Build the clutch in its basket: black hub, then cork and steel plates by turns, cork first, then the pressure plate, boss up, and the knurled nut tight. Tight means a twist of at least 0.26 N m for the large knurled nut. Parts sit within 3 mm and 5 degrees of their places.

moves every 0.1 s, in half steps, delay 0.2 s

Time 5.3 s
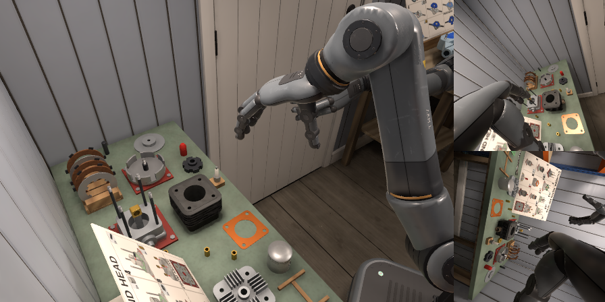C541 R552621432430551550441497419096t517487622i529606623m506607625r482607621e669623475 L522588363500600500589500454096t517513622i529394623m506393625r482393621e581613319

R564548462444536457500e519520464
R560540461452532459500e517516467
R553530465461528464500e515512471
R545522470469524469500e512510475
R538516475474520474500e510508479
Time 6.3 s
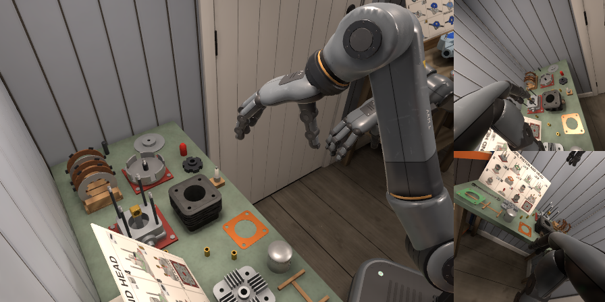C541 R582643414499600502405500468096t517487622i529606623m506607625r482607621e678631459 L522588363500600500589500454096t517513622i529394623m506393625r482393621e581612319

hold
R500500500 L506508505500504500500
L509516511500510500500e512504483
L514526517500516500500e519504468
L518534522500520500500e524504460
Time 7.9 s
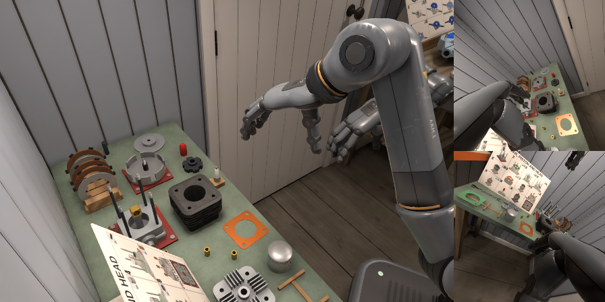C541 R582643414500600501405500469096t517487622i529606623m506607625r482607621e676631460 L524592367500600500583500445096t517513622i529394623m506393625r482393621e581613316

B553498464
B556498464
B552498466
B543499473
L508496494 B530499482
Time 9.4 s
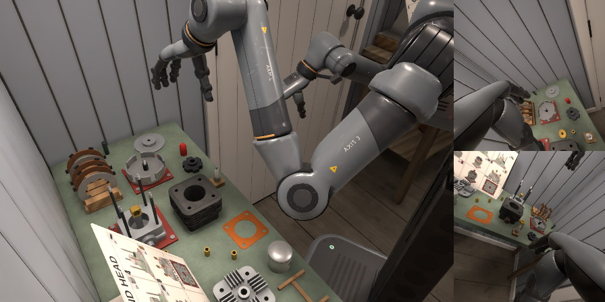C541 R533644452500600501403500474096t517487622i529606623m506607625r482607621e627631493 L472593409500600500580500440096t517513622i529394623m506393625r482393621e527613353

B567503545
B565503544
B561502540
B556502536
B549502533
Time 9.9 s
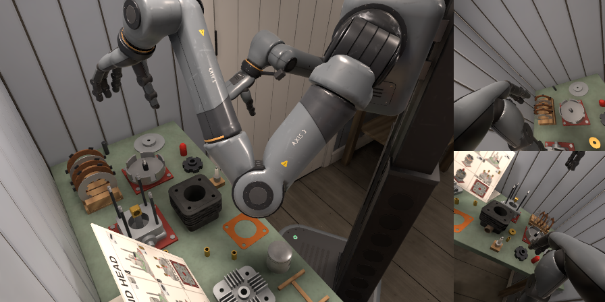C541 R495644453500600501409501459096t517487622i529606623m506607625r482607621e582631509 L442593400500600500589500454096t517513622i529394623m506393625r482393621e506613354

B540501527
B530501518
B520501512
L506496500 B509500506
hold
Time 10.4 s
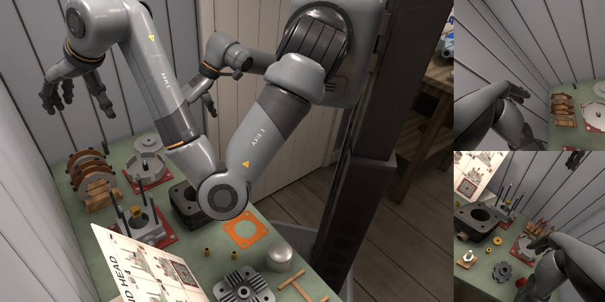C541 R473644451501600501413501450096t517487622i529606623m506607625r482607621e558631514 L425593393501600500593499463096t517513622i529394623m506393625r482393621e495613353

hold
R504498501 L504498501
hold
hold
hold
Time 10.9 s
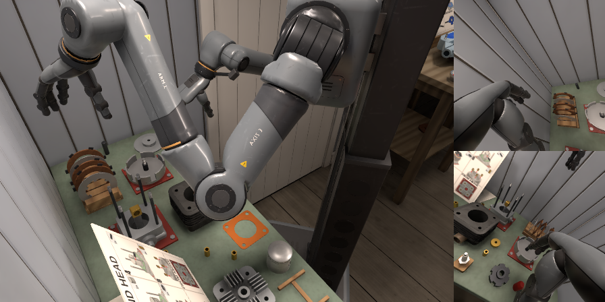C541 R472643450500600501414500449096t517487622i529606623m506607625r482607621e555631514 L425592392500600500593500464096t517513622i529394623m506393625r482393621e494613353

hold
hold
hold
E499501
E488517
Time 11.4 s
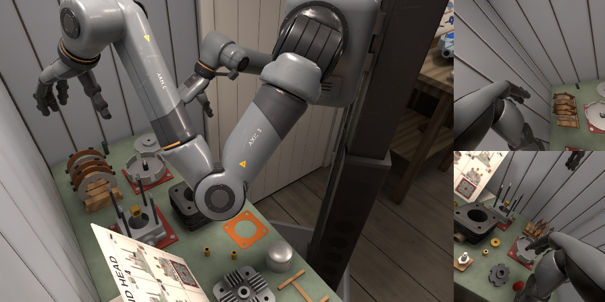C541 R472643450500600501414501449096t517487622i529606623m506607625r482607621e555631514 L424593392500600500593500464096t517513622i529394623m506393625r482393621e494613353

E468545
E446577
E431597
E430599
E444579
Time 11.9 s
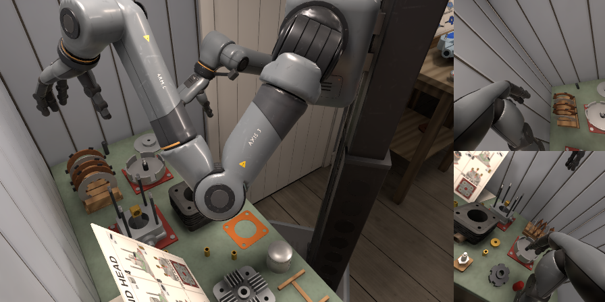C541 R472643450500600501414501449096t517487622i529606623m506607625r482607621e555631514 L424593392500600500593500464096t517513622i529394623m506393625r482393621e494613353

hold
hold
hold
hold
hold
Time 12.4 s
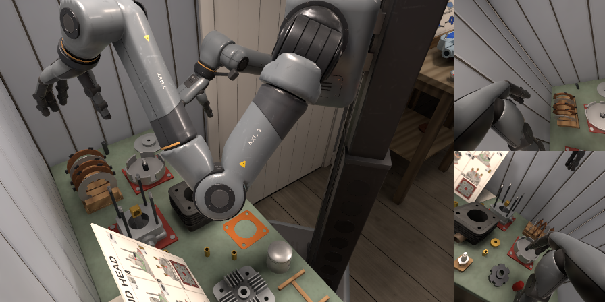C541 R471643450500600501414501449096t517487622i529606623m506607625r482607621e555631514 L424593392500600500593500464096t517513622i529394623m506393625r482393621e494613353

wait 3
Rr500495501
Rr502473499
Rr505441478
Rr504441453
Rr502465448
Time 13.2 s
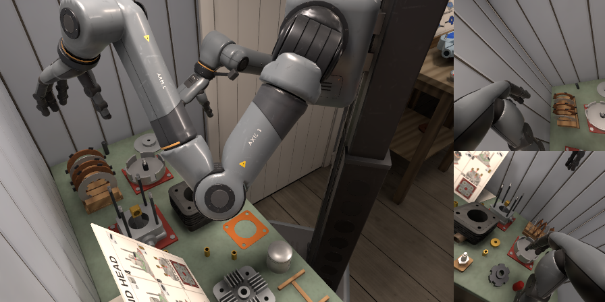C541 R471643450500600501414501449096t517487622i529606623m506607625r485575619e555631514 L424593392500600500593500464096t517513622i529394623m506393625r482393621e494613353

Rr500491467
Rr500499491
Rr500500497
R500502500t500504501i500496501m500496500
R500508496500502500500t500510502i499491501m500490500
R497518492500504500500t500511501m500488500
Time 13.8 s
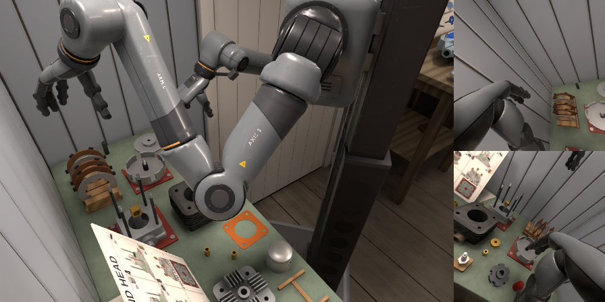C541 R471643450500600501414501449096t517487622i529606623m506607625r487540569e555631514 L424593392500600500593500464096t517513622i529394623m506393625r482393621e494613353

R497526488500506500500i500495500m500495500
R497534484500506500500t500502500
R495540482500508500500t500505501i500496501m500497500r500500499
R495546482500510500500t500501500i500497500m500497500r500499500
R495548482500508500500i500498500r500500501
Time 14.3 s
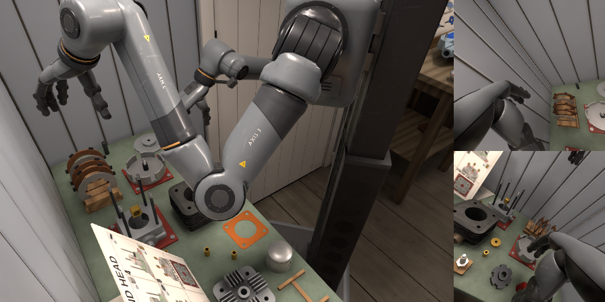C541 R471650447500600501412501453082t517498623i528596625m506597625r487540567e557632512 L424593392500600500593500464096t517513622i529394623m506393625r482393621e494613353

R495550484500506502500r500500501
R497552488
R499550492500502500500
R500542496
R500534498
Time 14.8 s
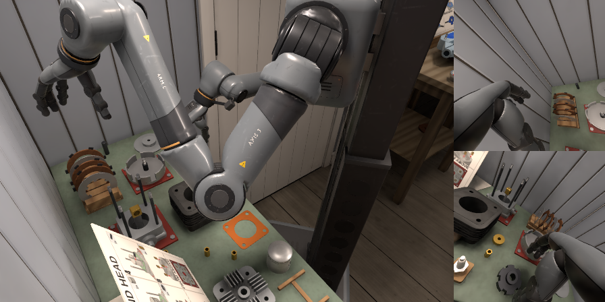C541 R469662443500600501409501458078t517500623i528593625m506594625r487540567e559633509 L424593392500600500593500464096t517513622i529394623m506393625r482393621e494613353

R500526498
R500516500
R500506500
hold
hold
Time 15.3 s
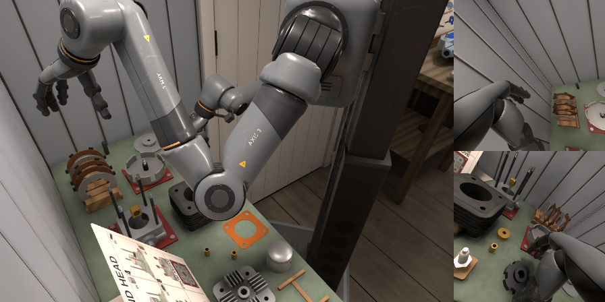C541 R469671443500600501409501459078t517500623i528593625m506594625r487540567e560633509 L424593392500600500593500464096t517513622i529394623m506393625r482393621e494613353

R500504500
R500508500
R500512500
R500516500
R498522498
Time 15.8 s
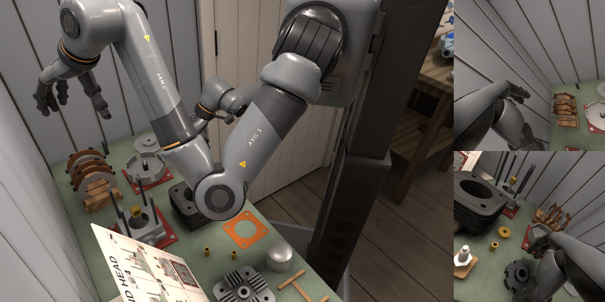C541 R469672443501600501409501459078t517500623i528593625m506594625r487540567e560633509 L424593392500600500593500464096t517513622i529394623m506393625r482393621e494613353

R498526498
R498524500
R500520502
R500514502
R500510500
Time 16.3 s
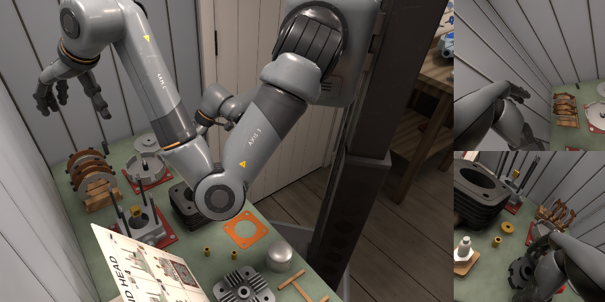C541 R469678443501600501409501459078t517500623i528593625m506594625r487540567e560633508 L424593392500600500593500464096t517513622i529394623m506393625r482393621e494613353

R500506500
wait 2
Rt500504500i500498500m500497500
Rt500506500i500496500m500495500
Rt500506500i500496500m500495500
Rt500506500i500496500m500495500
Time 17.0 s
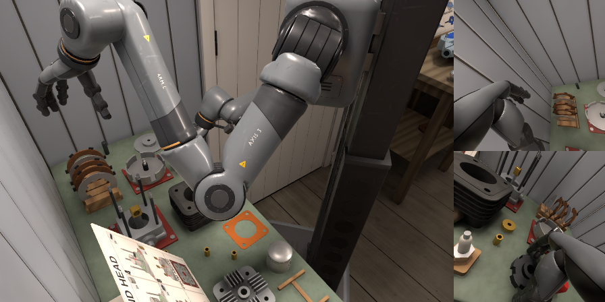C541 R469680443500600501409501459075t517501623i528593625m506593625r487540567e561633508 L424593392500600500593500464096t517513622i529394623m506393625r482393621e494613353

Rt500505500i500495500m500495500
Rt500505500m500495500
Rt500505500i500495500m500495500
Rt499500500i500495500m500495500
Ri500495500m500495500
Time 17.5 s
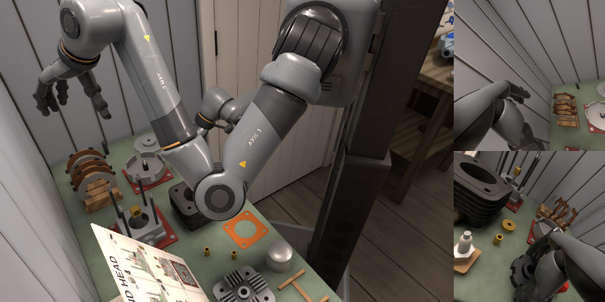C541 R469680443500600501409501459060t517508623i527586625m506585625r487540567e561633508 L424593392500600500593500464096t517513622i529394623m506393625r482393621e494613353

Rt500503500i500499500m500499500r500500499
Rt501511500i500498500m500498499r500500498
Rt501518499i500495500m500495499r500500497
Rt501518499i500494500m500494499r500500497
Rt501517498i499492499m500492498r500500497
